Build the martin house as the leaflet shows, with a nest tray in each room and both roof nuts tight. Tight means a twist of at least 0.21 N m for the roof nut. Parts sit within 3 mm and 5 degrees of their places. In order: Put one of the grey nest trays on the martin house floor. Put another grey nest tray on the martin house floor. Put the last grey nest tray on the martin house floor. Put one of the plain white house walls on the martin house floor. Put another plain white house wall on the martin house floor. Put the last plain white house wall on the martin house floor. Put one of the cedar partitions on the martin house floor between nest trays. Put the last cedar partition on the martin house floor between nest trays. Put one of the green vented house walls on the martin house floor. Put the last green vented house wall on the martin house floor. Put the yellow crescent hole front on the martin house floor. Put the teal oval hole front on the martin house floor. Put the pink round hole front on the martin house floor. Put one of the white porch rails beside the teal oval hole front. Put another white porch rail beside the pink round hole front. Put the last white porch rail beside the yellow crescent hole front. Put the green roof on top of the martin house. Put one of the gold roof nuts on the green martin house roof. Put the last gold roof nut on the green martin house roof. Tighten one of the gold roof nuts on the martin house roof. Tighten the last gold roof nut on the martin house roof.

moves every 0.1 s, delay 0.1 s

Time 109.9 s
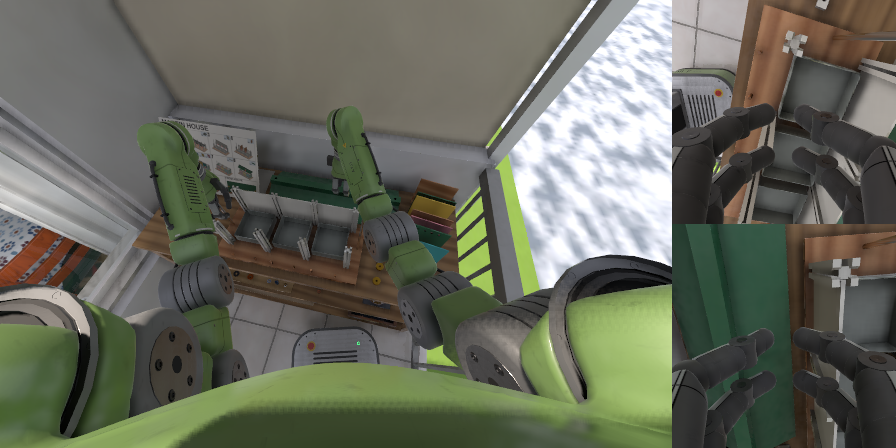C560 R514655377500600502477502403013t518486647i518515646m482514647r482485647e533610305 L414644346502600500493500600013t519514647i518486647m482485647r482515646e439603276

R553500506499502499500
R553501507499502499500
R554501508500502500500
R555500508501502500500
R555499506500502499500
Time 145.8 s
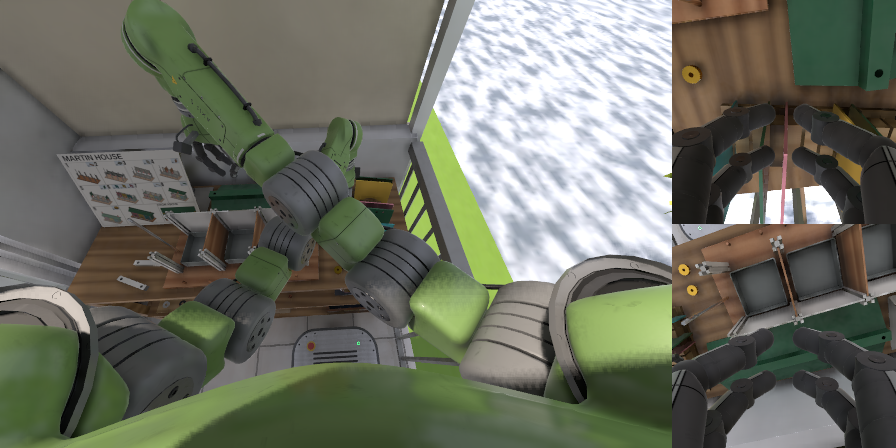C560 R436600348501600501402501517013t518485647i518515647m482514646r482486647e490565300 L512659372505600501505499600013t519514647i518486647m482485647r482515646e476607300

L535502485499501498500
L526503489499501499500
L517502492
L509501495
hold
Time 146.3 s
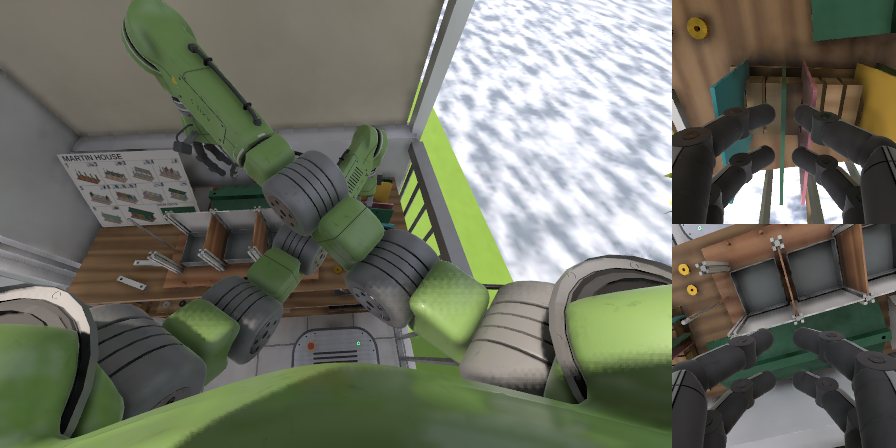C560 R436600348501600501402501517013t518485647i518515647m482514646r482486647e490565300 L527661365506600500506500600013t519514647i518486647m482485647r482515646e484607298

hold
hold
hold
L500505499
L501511500
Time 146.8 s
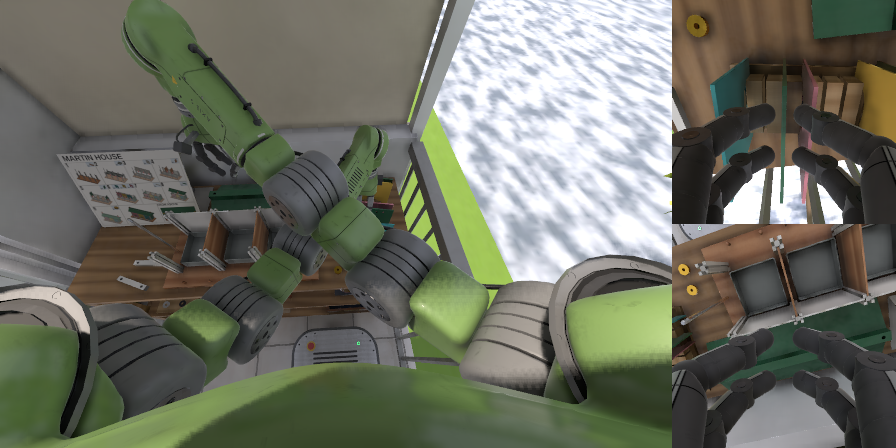C560 R436601348501600501402501517013t518485647i518515647m482514646r482486647e490565300 L527662365506600500506500600013t519514647i518486647m482485647r482515646e484607298

L501513500
L501512499
L500511498
L501508498
L501504498
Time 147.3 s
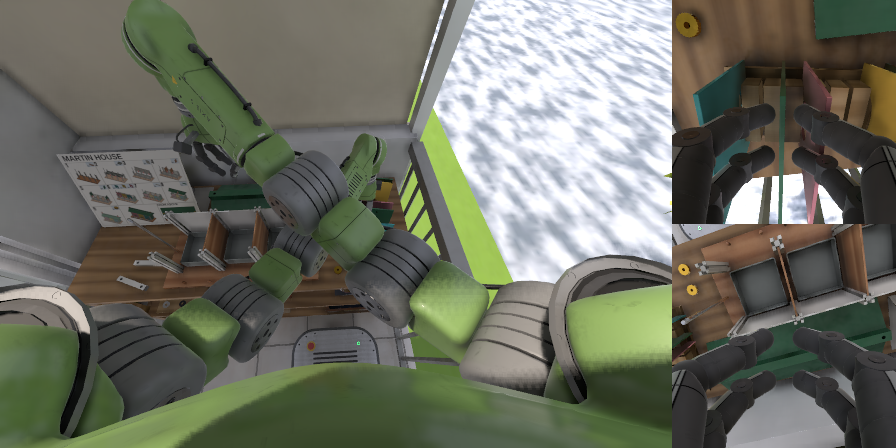C560 R436601348501600501402501517013t518485647i518515647m482514646r482486647e490565300 L527668366506600499506500600013t519514647i518486647m482485647r482515646e484609298

L500501498
hold
Lt500497500i500503500m500504500r500498500
Lt500495500i500505500m500506500r500496500
Lt500495500i500505500m500506500r500496500
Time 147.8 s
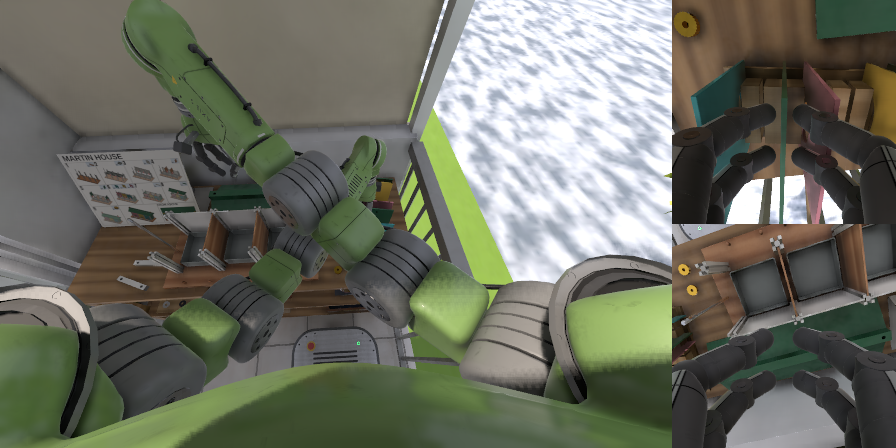C560 R436601348501600501402501517013t518485647i518515647m482514646r482486647e490565300 L527669365506600500506500600008t519512647i518488647m482488647r482513646e484609297

Lt500495500i500505500m500506500r500495500
Lt500495500i500505500m500506500r500495500
Lt499500500i500506500m500502499r500495500
Lt500495498i500507497m500508496r500494498
Lt500486492i500519489m500521488r500482490
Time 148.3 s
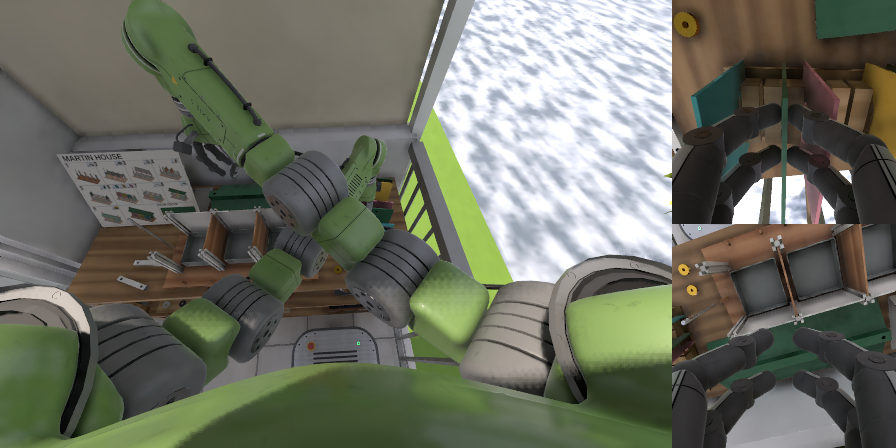C560 R436600348501600501402501517013t518485647i518515647m482514646r482486647e490565300 L527668366506600500506500600001t518509647i518492648m482492647r482509647e484609297

L501499499t500477487i500530481m500532480r500470481
L500494499t500475485i500533478m500535477r500467478
L500488499m500534478r500468479
L500482499500500499500
L500478500
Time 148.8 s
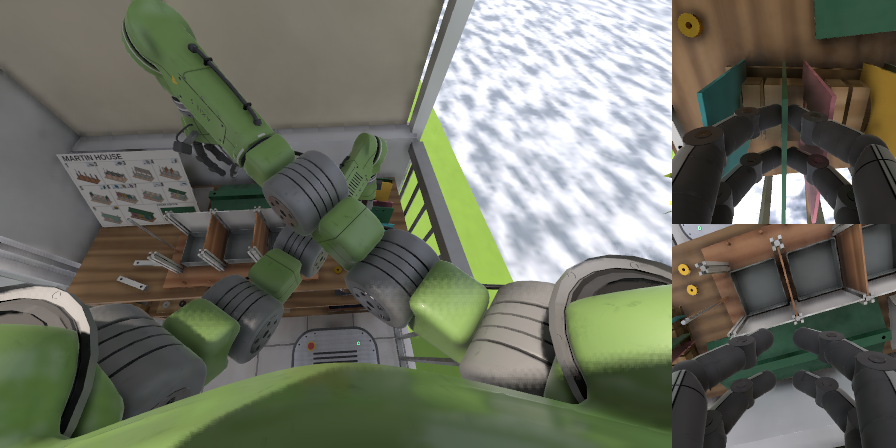C560 R436600348501600501402501517013t518485647i518515647m482514646r482486647e490565300 L527664365507600500506500600000t518507646i518493646m482494646r482507646e484608297

L500479500
L501482500
L501489500
hold
hold
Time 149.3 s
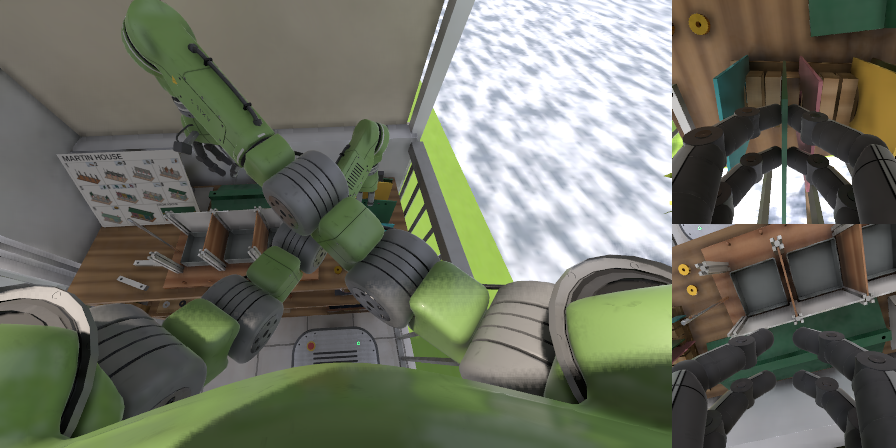C560 R436601348501600501402501517013t518485647i518515647m482514646r482486647e490565300 L527657366507600500506500600000t518507646i518493646m482494646r482508646e484605298

hold
R502495503502498501500
R503489510504495503500e503496505
R508484519505492504500e508491507
R514481526507489505500e513488509 Le500498501
R522480531508487504500e517489511 Le500500501
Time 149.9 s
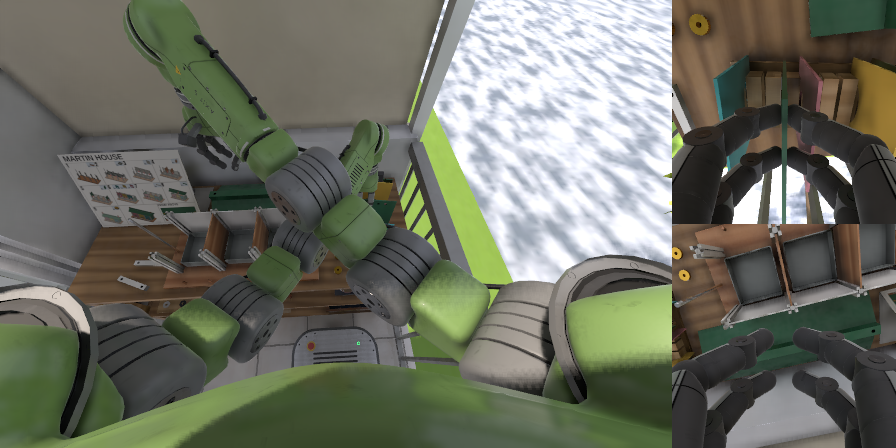C560 R438596355497600506400496508013t518485647i518515647m482514646r482486647e494563303 L527658366507600500506500600000t518507646i518493646m482494646r482508646e484606299

R528481534508486503500e519494513
R535484536508486502500e521497515
R540488535507486500500
R542489533506487499500
R543489531506487498500
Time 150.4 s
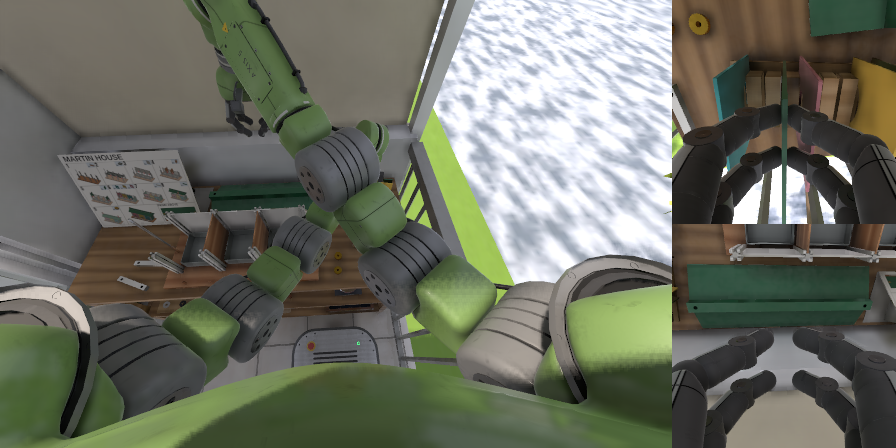C560 R455588374490598518402493481013t518485647i518515647m482514646r482486647e505560309 L527658366507600500506500600000t518507646i518493646m482494646r482508646e484606298

R543490529505488497500
R543492528505488496500
R545494526504488496500
R548496524504487496500
R549498520504487495500 Lt500477486m500533479
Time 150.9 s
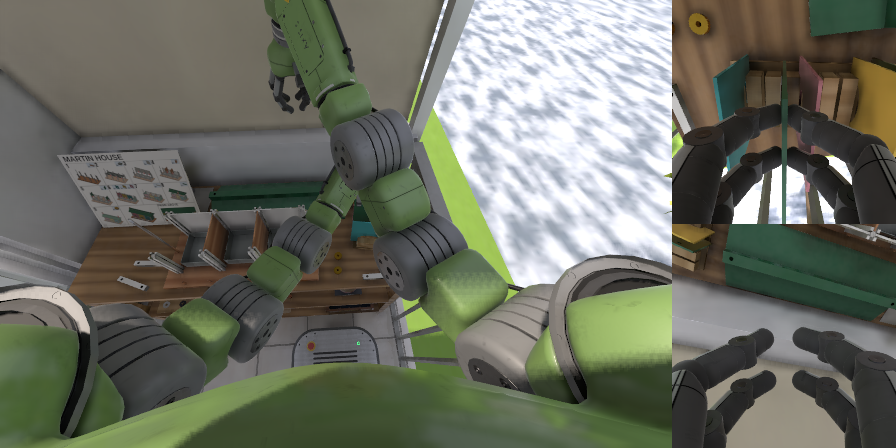C560 R477584390490597523408500460013t518485647i518515647m482514646r482486647e515557315 L527658366507600500506500600000t518507646i518493646m482494646r482508646e484606298

R549500517503487495500
R551499516503487495500
R552499515502487494500
R553499511501487494500e524500509
R553500506501487494500
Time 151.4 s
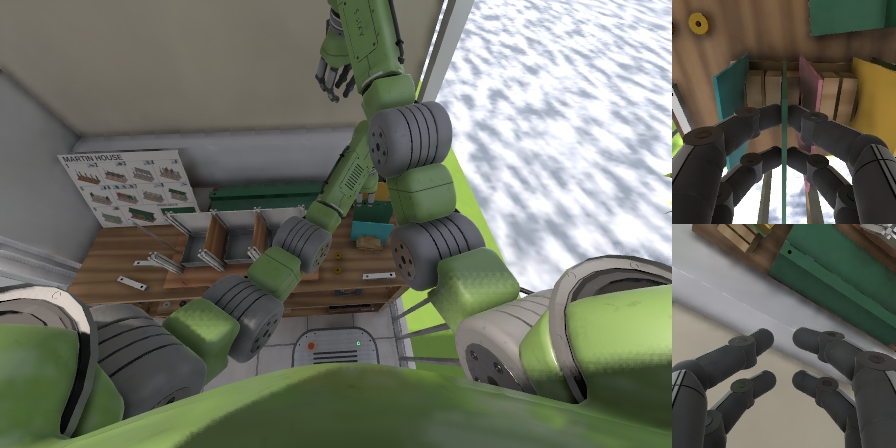C560 R507584401493596526424511437013t518485647i518515647m482514646r482486647e531557320 L527658366507600500506500600000t518507646i518493646m482494646r482507646e483606298

R553504502500487494500
R553507499499487494500e525505502
R551510495499487494500 Le501496503
R549511491498488494500 L499497498
R549512488497488495500e523510497 L499489498
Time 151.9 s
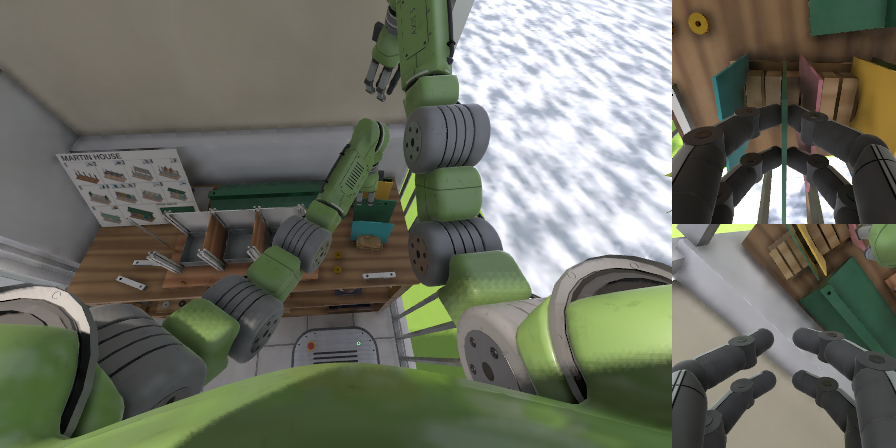C560 R537587402496597524443518420013t518485647i518515647m482514646r482486647e545559318 L527657366507600499506500600000t518507646i518493646m482494646r482507646e483605298

R550515485496488495500e524516499 L496482497
R548518483496489496500e523512495 L490472496500497500500e499494502
R545521482495489497500 L482465495499495500500
R543526480494489497500 L473463495499492500500
R540527479494490497500 L465462497499490501500
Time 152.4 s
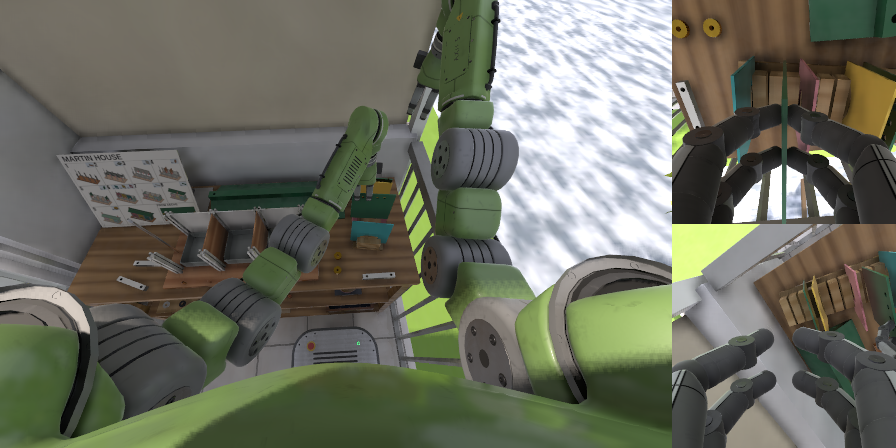C560 R561596395498599517461515409013t518485647i518515647m482514646r482486647e555565315 L523646365507600500503500600000t518507646i518493646m482494646r482507646e481603298

R537530475494491498500 L459465498498488501500
R535530473494491499500e517524492 L457469499497487501500
R531528476494492499500 L453474500498485501500t500477487i500533478m500532480r500467478
R526525482495494499500 L450478501498483501500
R517519487496496500500 L450485501498483501500
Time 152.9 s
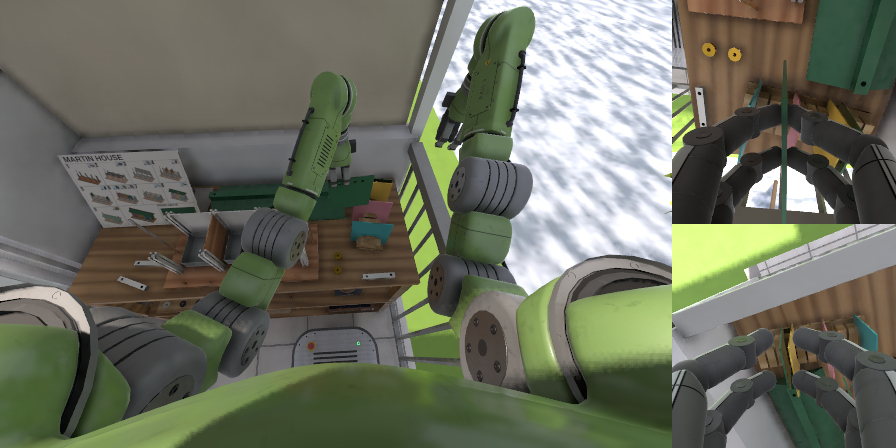C560 R584614382499600505479505402013t518485647i518515647m482514646r482486647e565576309 L498628365507600500476502597000t519507646i518493646m482494646r482507646e468592296

R510512491497497500500 L451488501498482502500
R504506494 L452492500498482502500
L452494500499482501500
L450497500500482501500
L447499500500482501500
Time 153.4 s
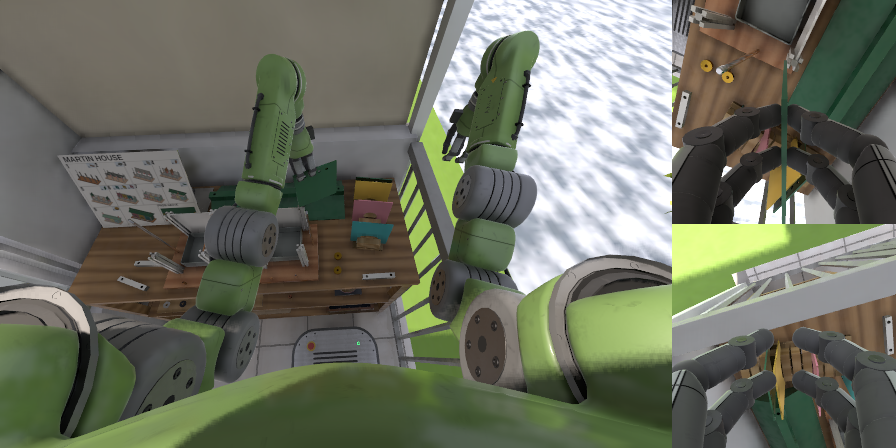C560 R588619379499600502483501402013t518485647i518515647m482514646r482486647e567578308 L472623366506600500445503584000t519507646i518493646m482494646r482507646e457587293

L447500500500483501500
L448501499500483502500
L447500497500483502500
L447498494500484501500
L447498492501485500500
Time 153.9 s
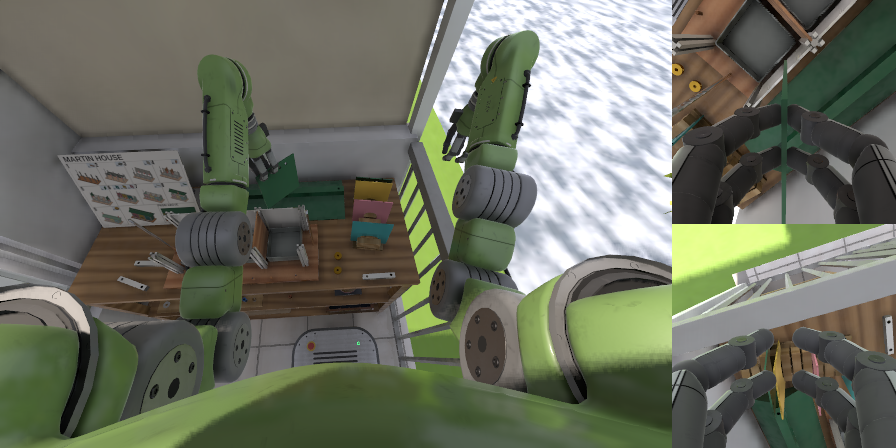C560 R588619379499600502483501402013t518485647i518515647m482514646r482486647e567578308 L443624366503600501421502561000t519507646i518493646m482494646r482507646e446587292

L448500489501485501500
L449502487500486501500
L450502486500487501500
L450501484501487501500
L450500482501487501500
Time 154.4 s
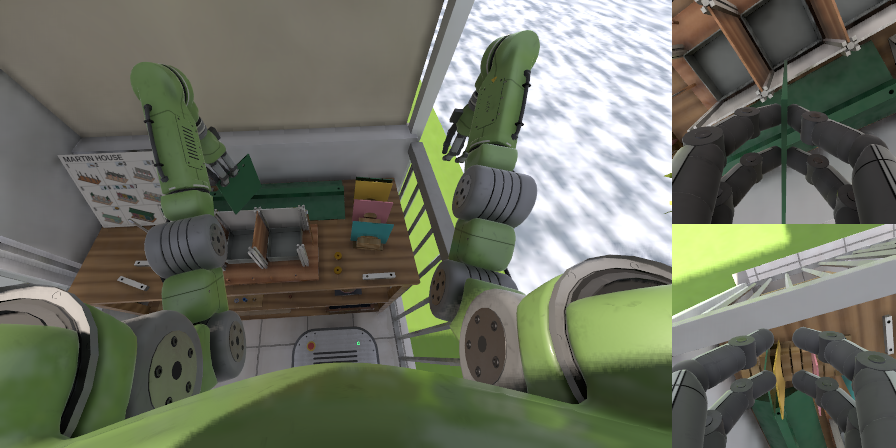C560 R588619379499600502483501402013t518485647i518515647m482514646r482486647e567578308 L417624361503600503409501541000t519507646i518493646m482494646r482507646e437589289

L451499478501488501500
L452499476501489500500
L452500473500490500500
L452500471500490501500
L454500472501490501500
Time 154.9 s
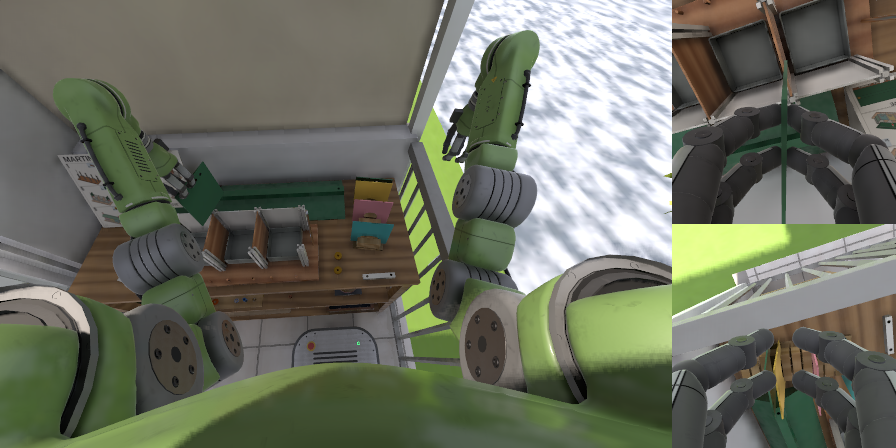C560 R588619379499600502483502402013t518485647i518515647m482514646r482486647e567578308 L387625348502600505402501517000t519507646i518493646m482494646r482507646e424590282

L457500474501490501500
L457501473501490501500
L458504472500490500500
L463505476500492500500
L470506481501493501500
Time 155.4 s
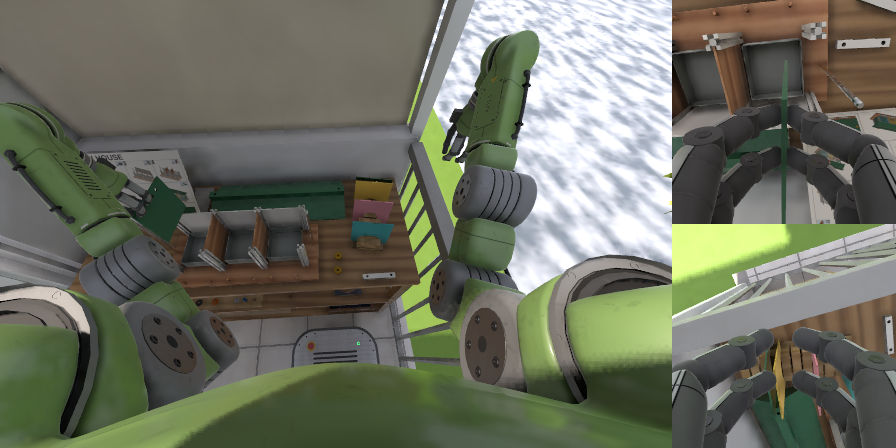C560 R588619379499600502483502402013t518485647i518515647m482514646r482486647e567578308 L365626335501600506400501500000t519507646i518493646m482494646r482507646e415591278

L479505487501495501500
L487504492500497501500
L494502497500498501500
hold
hold
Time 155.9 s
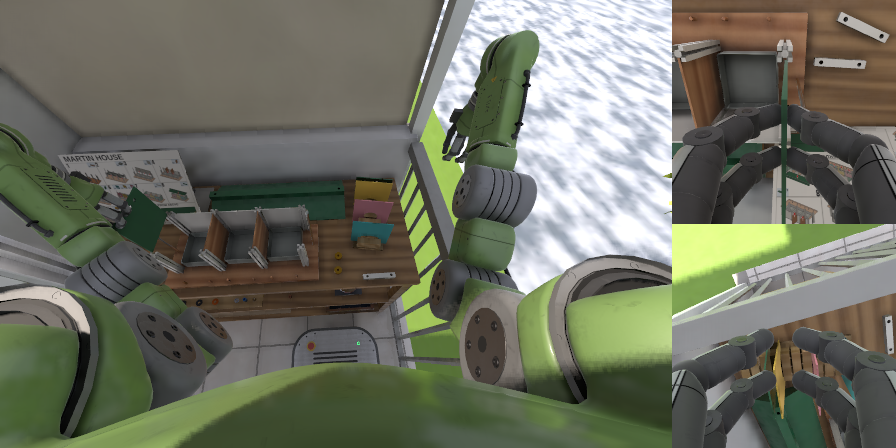C560 R588619379499600502483502402013t518485647i518515647m482514646r482486647e568578308 L354629329500600507400500492000t519507646i518493646m482494646r482507646e410594277

hold
R501500498
L501499498
L501499497500500499500
L501499497
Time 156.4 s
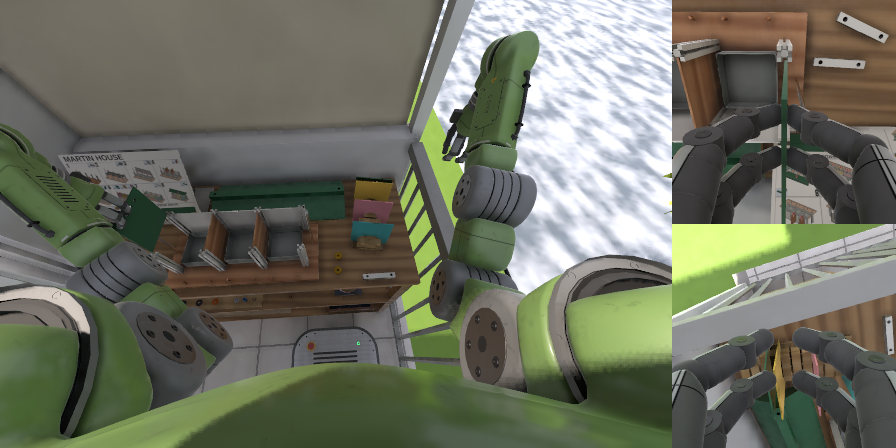C560 R588619379499600502483502402013t518485647i518515647m482514646r482486647e568578308 L354629329500600507400501492000t519507646i518493646m482494646r482507646e410594277

L501501497500500499500
L501503498e500499500
L500505498e501499499
L501506498e500502499
L501506498e501503500
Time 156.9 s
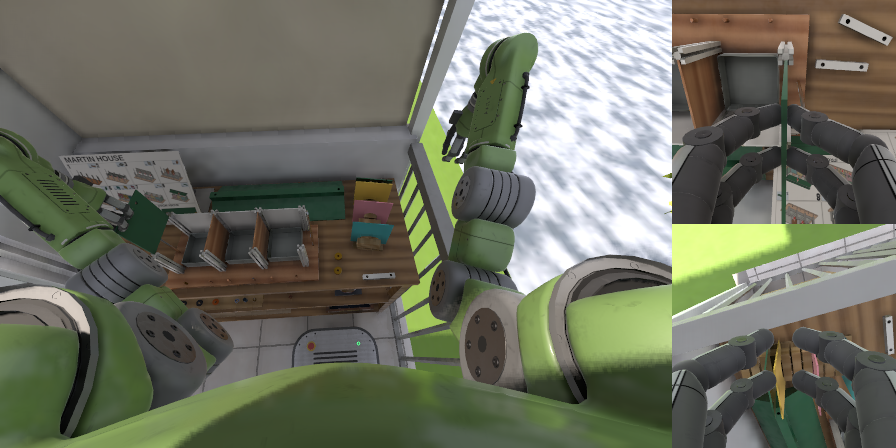C560 R588620379499600502483502402013t518485647i518515647m482514646r482486647e568578308 L354632328501600507400502492000t519507646i518493646m482494646r482507646e410595276

Re500501502 L500505499e500501500
hold
hold
L501499498
hold
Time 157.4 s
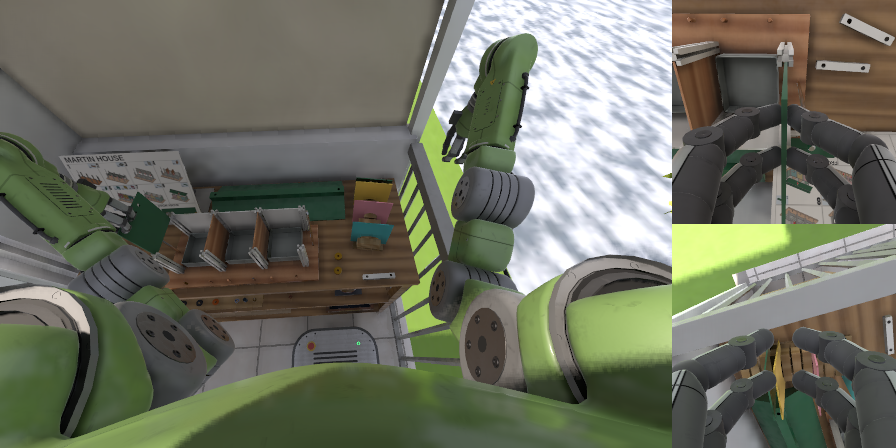C560 R588620379499600502483502402013t518485647i518515647m482514646r482486647e568579308 L354634328501600507400502492000t519507646i518493646m482494646r482507646e410595276

L501500499
L501506499
L501515498
L500525498
L500532499
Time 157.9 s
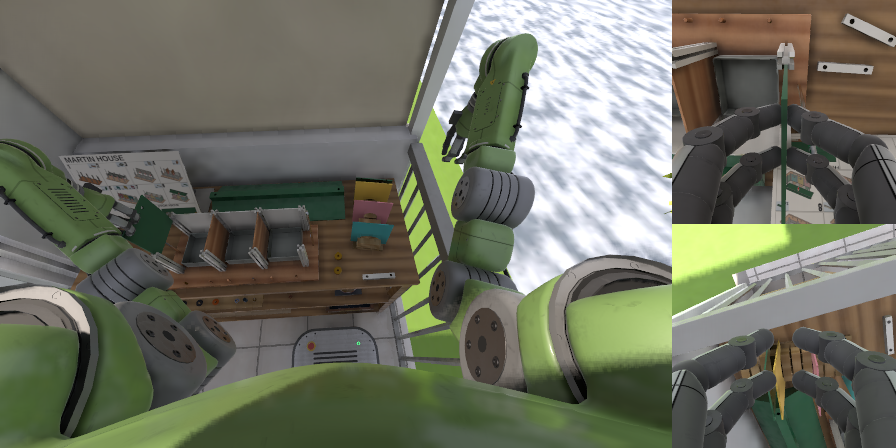C560 R588620379499600502483502402013t518485647i518515647m482514646r482486647e567579308 L354640328501600507400502492000t519507646i518493646m482494646r482507646e411600275

L501540499
L502544500
L502540499i499534477m499532480r499467478
L501532499
L501523499
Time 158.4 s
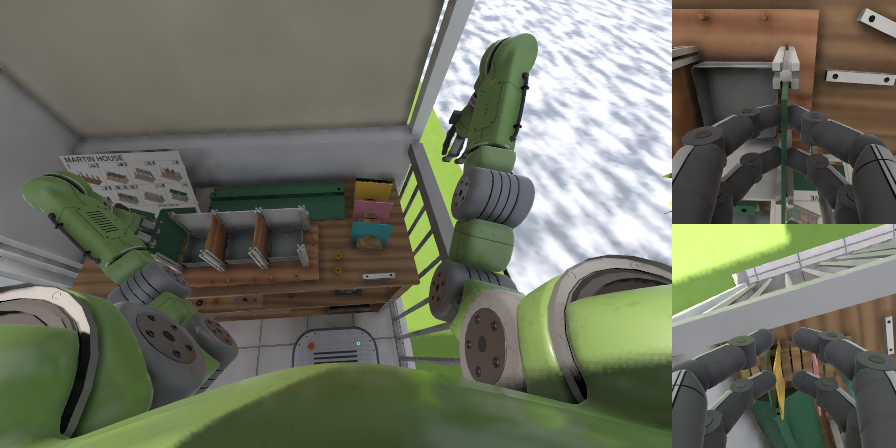C560 R588620379499600502483502402013t518485647i518515647m482514646r482486647e568579308 L354660328501600507400502492000t519507646i518493646m482494646r482507646e412611274

L500516499
L500512498
L500508498t500483491i499526484m499525486r499474484
L500504499t500494498i500510496m500509497r500490496
Lt500501500i500499500m500499500r500501500
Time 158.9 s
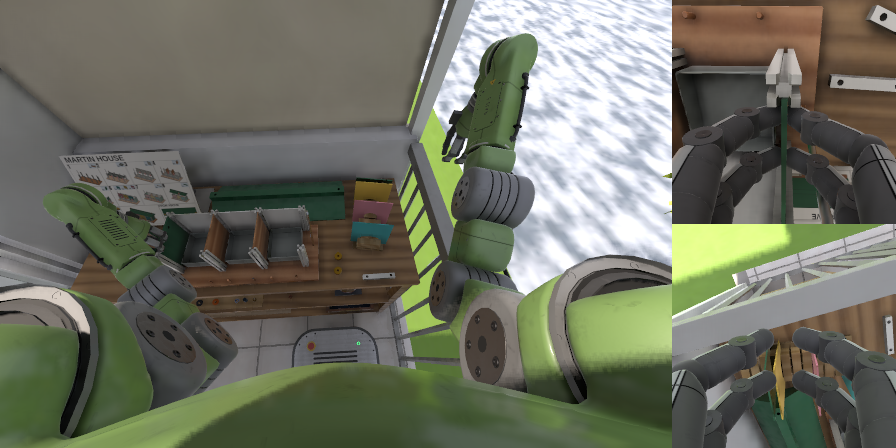C560 R588620379499600502483502402013t518485647i518515647m482514646r482486647e568579308 L354668328501600507400502492000t519507646i518493646m482493647r482508646e413615274

Lt500501500i500499500r500501500
Lt500501499i500499499m500499499r500501499
Lt500502499i500499499m500498499r500501499
Lt500505500i500495500m500494500r500505500
Lt500505500i500495500m500494500r500505500
Lm500496500
